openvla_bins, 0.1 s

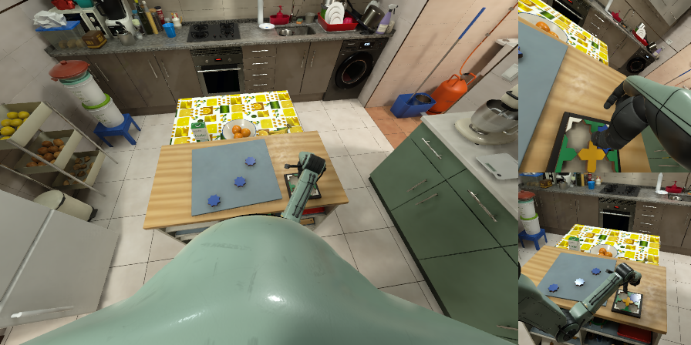R 218 -15 920, 1 53 85, 21 -83 51, 38, tips 19 17 149, 19 96 150, 8 52 84, -13 49 75. Camera 847, 0 -54 -84

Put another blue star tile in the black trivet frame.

109 123 131 128 124 125 96 128 128 128 128 128 128 128 128 129 128 127 129
